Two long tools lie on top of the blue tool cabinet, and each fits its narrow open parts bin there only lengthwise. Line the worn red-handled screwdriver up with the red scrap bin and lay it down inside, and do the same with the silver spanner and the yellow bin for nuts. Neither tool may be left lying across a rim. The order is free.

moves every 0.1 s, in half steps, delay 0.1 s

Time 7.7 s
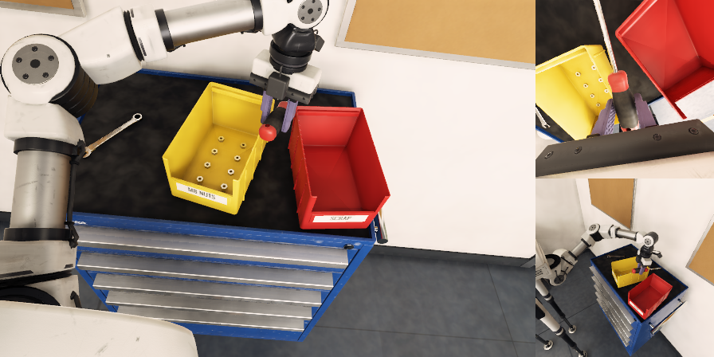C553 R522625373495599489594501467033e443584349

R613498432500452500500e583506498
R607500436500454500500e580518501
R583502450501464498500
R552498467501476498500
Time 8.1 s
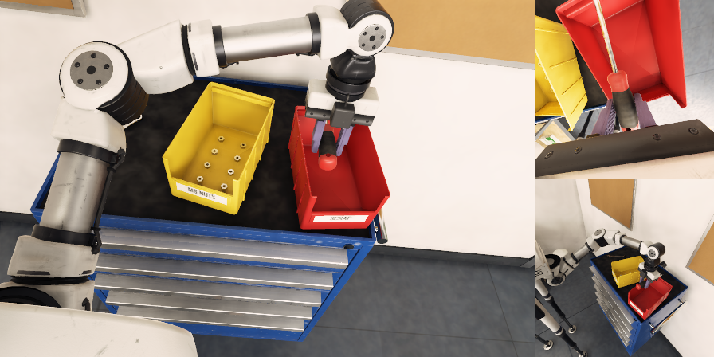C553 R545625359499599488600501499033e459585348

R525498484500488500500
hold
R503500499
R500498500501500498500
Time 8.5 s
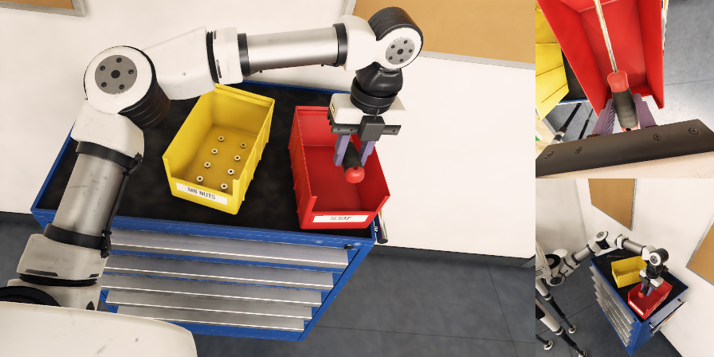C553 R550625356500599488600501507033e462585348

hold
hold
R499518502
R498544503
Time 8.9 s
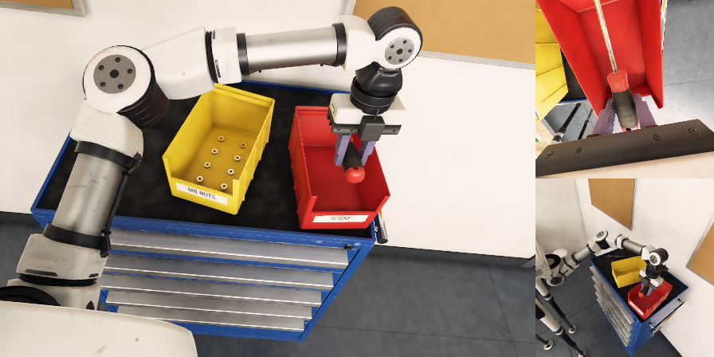C553 R550625356501599488600500507033e461585348

R496574503
R498596503
R497606501
R500602500
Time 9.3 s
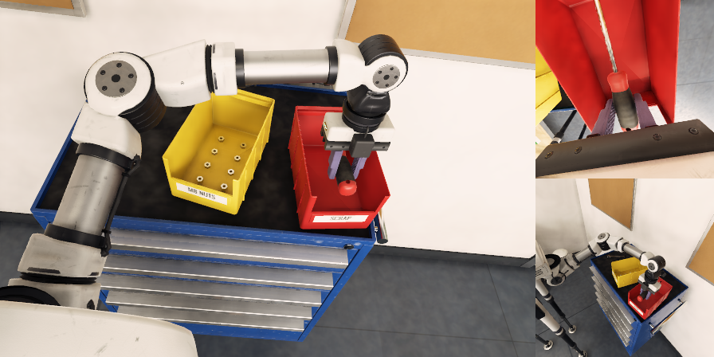C553 R549641357501599488600500507033e459593352

R501586498
R500566500
R500546500
R499530502
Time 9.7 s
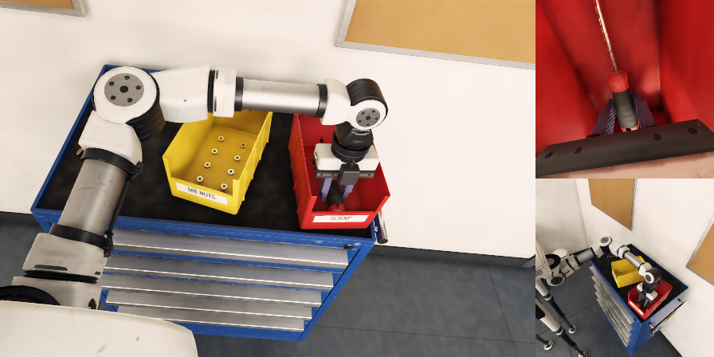C553 R549658357501599488600500507033e459599354

R502514501
hold
R500500500
hold
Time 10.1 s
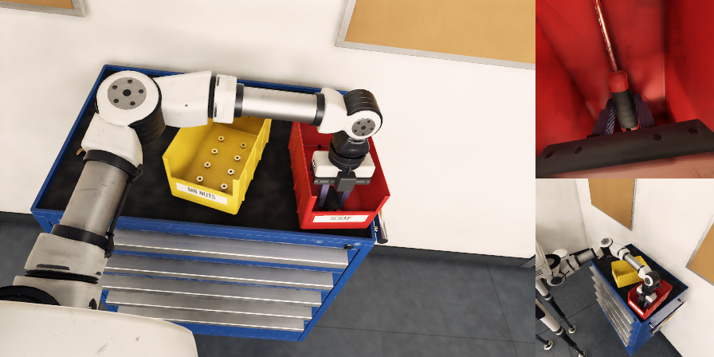C553 R549661357501599488600500507033e459600354

R499500502500500500514
R500500500
hold
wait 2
R500492500
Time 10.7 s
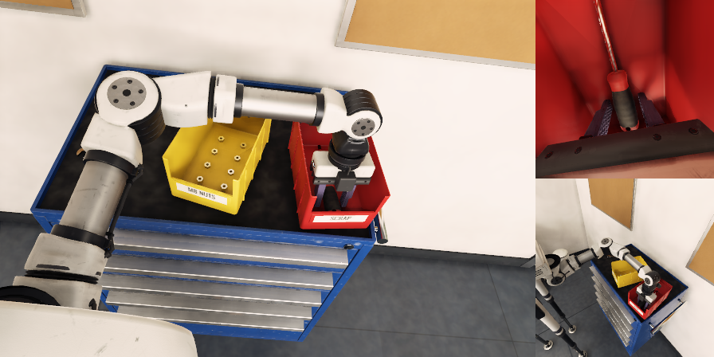C553 R549661357501599488600500507047e459600354

R499480502
R501450503
R501412503
R499384502
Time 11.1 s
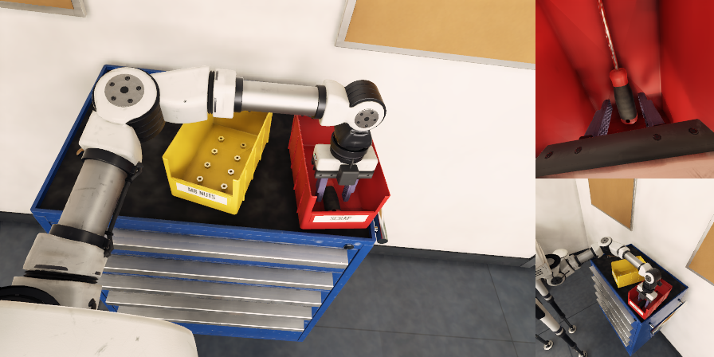C553 R549651357501599488600500507047e459595353

R492374502500502500500
R467384509500506500500
R436400521502512501500
R402430533502516501500e425476495
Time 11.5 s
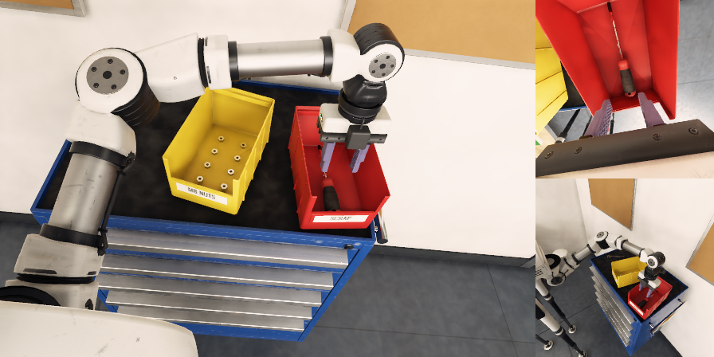C553 R545630359501599489600499504047e458587350

R382462535502520501500
R373488539502520501500
R371498538504522500500
R370500540504522500500
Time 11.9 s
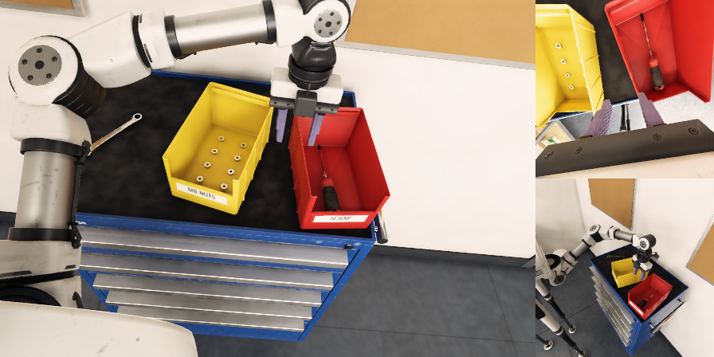C553 R518622367499600491599500488047e434584348

R369500542504522500500
R371502543502522501500
R374504542502522501500
R372500541503522499500e412528474
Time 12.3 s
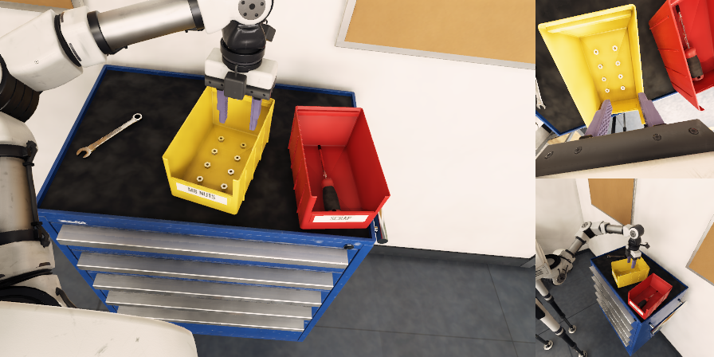C553 R492622375499600494596500473047e413588344

R368498541503522499500
R368500541504522500500
R370502540504522500500e427508455
R376516539503522499500e431504451
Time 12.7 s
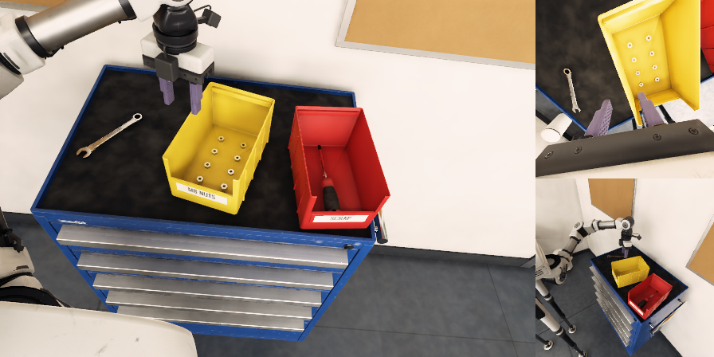C553 R469622383499600497592500460047e399592338

R381538537503520499500
R391564536503518499500e441530463
R404584534503518499500e446526461
R408594529503516499500
